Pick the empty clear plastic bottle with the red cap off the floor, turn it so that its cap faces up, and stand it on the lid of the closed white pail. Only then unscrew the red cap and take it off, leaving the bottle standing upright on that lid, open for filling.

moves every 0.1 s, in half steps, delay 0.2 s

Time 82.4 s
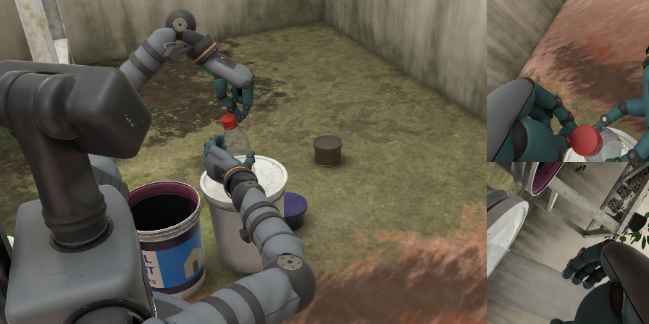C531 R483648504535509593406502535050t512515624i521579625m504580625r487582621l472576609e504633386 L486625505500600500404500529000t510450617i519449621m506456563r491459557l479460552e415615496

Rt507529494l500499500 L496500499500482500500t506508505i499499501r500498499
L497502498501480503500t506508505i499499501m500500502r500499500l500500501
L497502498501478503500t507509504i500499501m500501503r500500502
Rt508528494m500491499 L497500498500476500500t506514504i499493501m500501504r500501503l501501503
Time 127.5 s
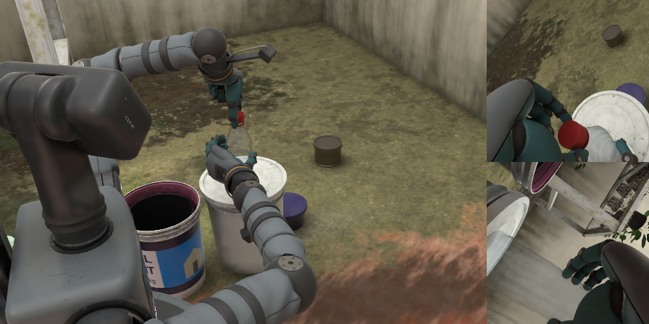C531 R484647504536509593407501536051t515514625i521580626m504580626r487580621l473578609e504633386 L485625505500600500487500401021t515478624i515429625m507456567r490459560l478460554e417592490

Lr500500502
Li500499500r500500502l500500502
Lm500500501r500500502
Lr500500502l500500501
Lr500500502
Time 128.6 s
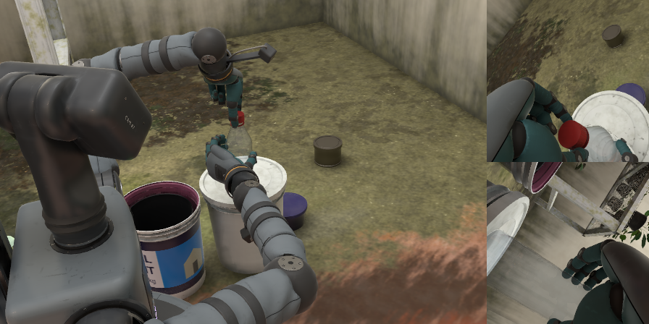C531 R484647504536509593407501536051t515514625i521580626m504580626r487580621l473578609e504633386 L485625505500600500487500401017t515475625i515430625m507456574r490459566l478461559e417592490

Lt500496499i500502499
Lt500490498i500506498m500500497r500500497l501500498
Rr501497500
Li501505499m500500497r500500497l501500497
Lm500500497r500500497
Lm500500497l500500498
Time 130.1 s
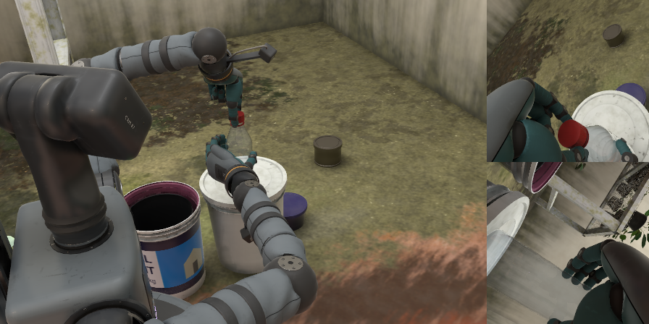C531 R484647504536509593407501536051t515514625i521580626m504580626r487580621l473578609e504633386 L485625505500600500489500401015t515474624i516432625m507456565r490459558l479459553e418592490

L498498499500470500500
L498498499501470498500
L498498499501470498500t503493499
L500498500500470500500
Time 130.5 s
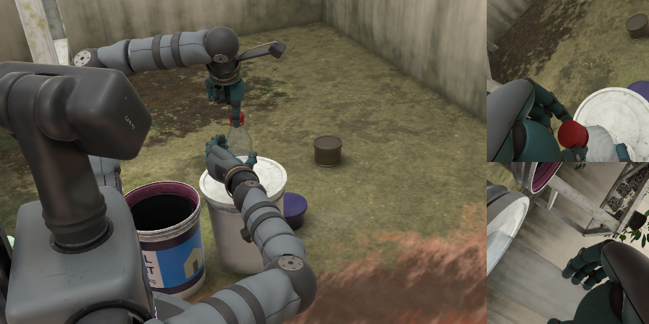C531 R484647504536509593407501536051t514514625i521580626m504580626r487580621l473578609e504633386 L486625505500600500511500401015t514474624i516432625m507455564r490458558l479459552e422586488

L500498500500470500500
L498498499500470500500
L498498499500470500500
L500498500500470500500
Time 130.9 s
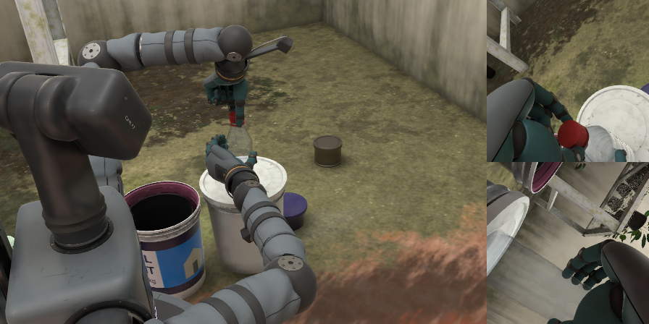C531 R484647504536509593407501536051t514514625i521580626m504580626r487580621l473578609e504633386 L486625505501600500534500406015t514474624i516432625m507455564r490458558l479459552e427582485

L500498500500470500500
L500498500500470500500
L498498499500470500500
L498498499500470500500
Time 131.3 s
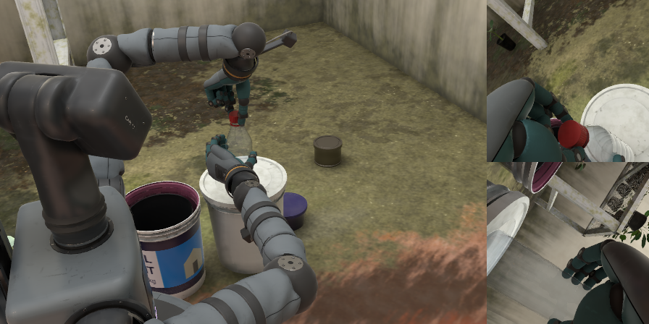C531 R484647504536509593407501536051t514514625i521580626m504580626r487580621l473578609e504633386 L486625505501600500555500416015t515474625i516432625m507455564r490458558l479459552e433579483

L498498499500470500500
L501498498500470500500
L501498498500476500500
hold
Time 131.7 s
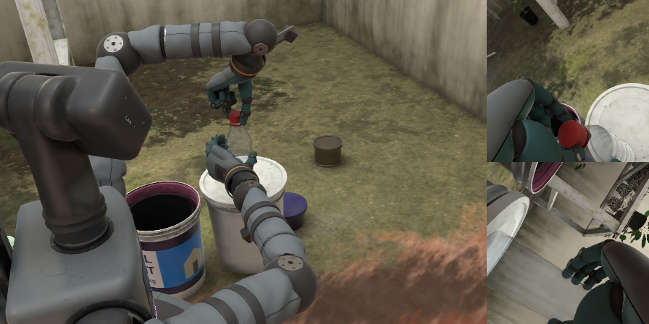C531 R484647504536509593407501536051t514514625i521580626m504580626r487580621l473578609e504633386 L486625505500600500573500431015t515474625i516432625m507455564r490458558l479459552e438578482

L498498499
Rt503520496i499489498m499494498r501497500
hold
R501502498 Lt502496499i500503499
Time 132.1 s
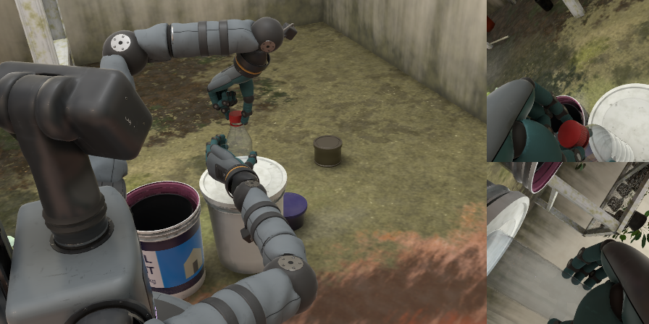C531 R484647504536509593407501536051t514514624i521580626m504580626r488580621l473578609e504633386 L486625505500600500579500439015t515474625i516432625m507455564r490458558l479459552e440577480

Lt500499500i500501500
Lt500501500i500499500
Lt500501500i500498500
Lt500502500i500497500
Lt500502500i500497500
Lt501504500i500497500
Lt501503500i500499500
R500500500 Lt501503500i500499500m500501503r500500502l500501502
Lm500501505r500501504l500500503
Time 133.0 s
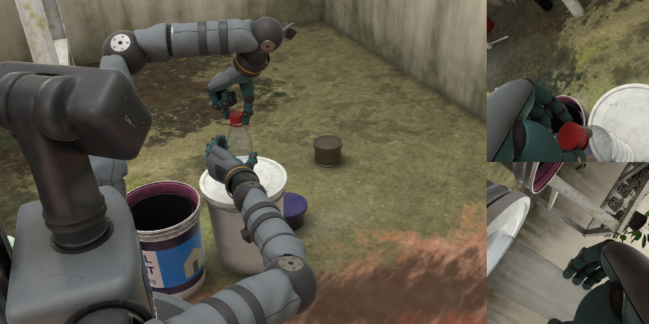C531 R484647504536509593407501536051t514514624i520580625m503580625r488580621l473578609e504633386 L486625505500600500579500439021t514478625i516428625m507455564r490458558l479459552e440577480

Li499498501m500500506l500501503
Lm500500506r500500504l500500503
Li500499500m499500505r500499503
Lt500499500r500500502l500500502
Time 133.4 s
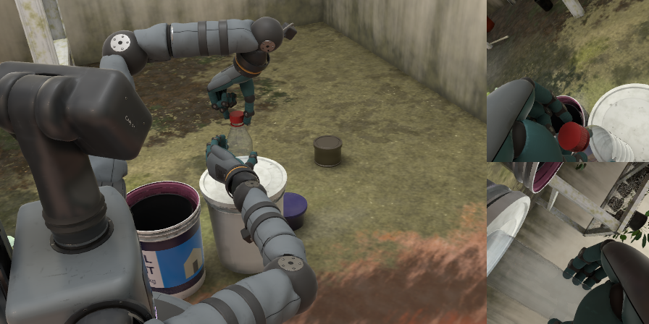C531 R484647504536509593407501536051t514514624i520580625m503580625r488580621l473578609e504633386 L486625505500600500579500439024t515481625i515427625m507456569r490459561l478459555e440577480

Lr500500502
Lm500500501l500500501
L499502497500512500500r500501501l500500501
L498502499500536500500r500501501
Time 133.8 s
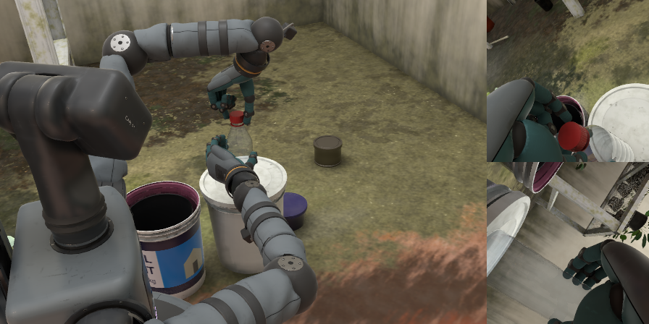C531 R484647504536509593407501536051t514514624i520580625m503580625r488580621l473578609e504633386 L486625505500600500579500439024t515480625i516426625m506456573r490459564l478460558e440577480

L500500500500554500500
L500498500500560500500l501501501
L501498498502560501500
L498498499502560501500
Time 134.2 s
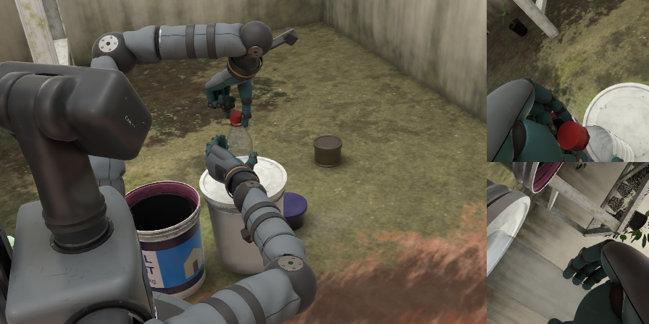C531 R484647504536509593407501536051t514514624i520580625m503580625r488580621l473578609e504633386 L486625505500600500558500418024t515480625i516426625m506456574r490460566l478460559e435578482

L498500499500560500500
L500500500500560500500
L501498498500558500500
L499498497500558500500
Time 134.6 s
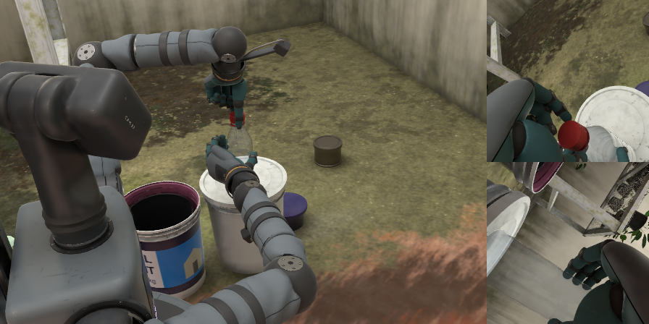C531 R484647504536509593407501536051t514514624i520580625m503580625r488580621l473578609e504633386 L486625505500600500515500401024t515480625i516426625m506456574r490460566l479461559e424583486

L498500499500556500500
L498500499500556500500
L498498499500554500500
L500498500502550501500
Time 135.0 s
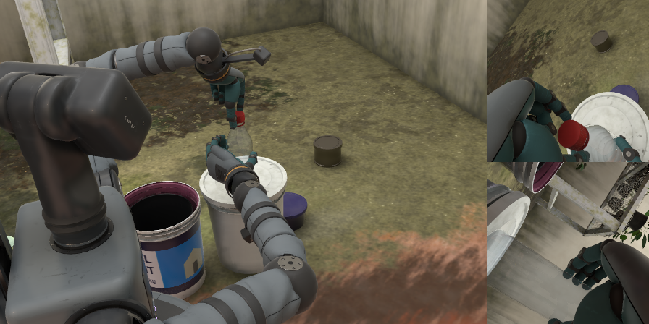C531 R484647504536509593407501536051t514514624i520580625m503580625r488580621l473578609e504633386 L486625505500600500471500404024t515480625i516426625m506456574r490460566l479461559e415593490

L500500500503548499500
L498500499500548500500
L498500499500548500500
L500498500502550501500
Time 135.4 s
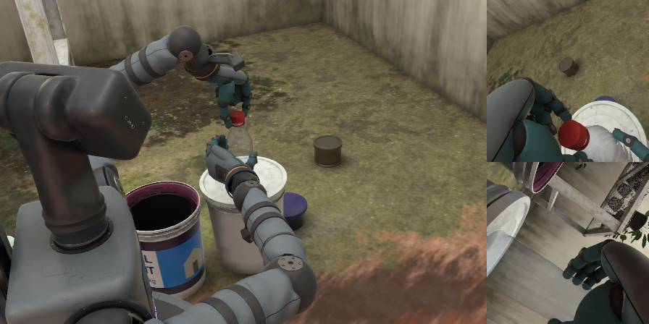C531 R484647504536509593407501536051t514514624i520580625m503580625r488580621l473578609e504633386 L485625505501600501437501423024t515480625i516426625m506456574r490460566l479461559e411607494

L500498500502552501500
L498498499500554500500
L499500497500556500500
L499500497502558501500
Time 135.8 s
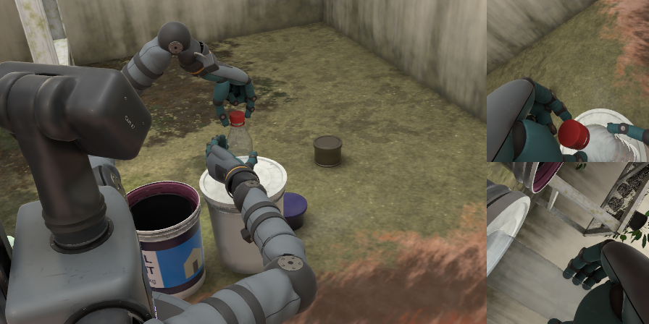C531 R484647504536509593407501536051t514514624i520580625m503580625r488580621l473578609e504633386 L485625505500600501412501453024t515480625i516426625m506456574r490460566l479461559e413619496

L498498499502558501500
L498498499500548500500
L500498500500536500500
L500500500500528500500
